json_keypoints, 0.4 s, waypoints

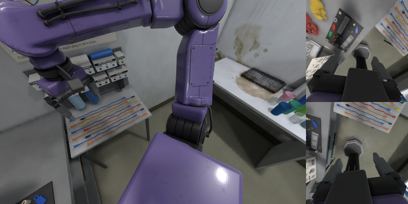R 395 -160 492, 0 0 -100, 0 -100 0, 94. L 549 213 514, 0 0 -100, 0 -100 0, 94. Base. Head -62 50. Camera 89 -68 776, 30 -57 -77, -88 -47 0
{"right": {"points": [395.1, -160.6, 611.8, 394.8, -103.5, 491.8, 395.0, -217.5, 491.7]}, "left": {"points": [549.6, 212.7, 634.0, 549.4, 155.6, 514.1, 549.4, 269.6, 514.0]}, "base": [0.0, 0.0, 0.000], "head": [-1.082, 0.873]}

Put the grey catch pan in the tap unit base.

{"right": {"points": [392.4, -161.0, 612.5, 392.5, -103.9, 492.5, 392.6, -217.9, 492.4]}, "left": {"points": [547.9, 211.7, 635.8, 547.9, 154.7, 515.8, 547.8, 268.7, 515.8]}, "base": [86.8, 5.4, 0.128], "head": [-1.080, 0.873]}
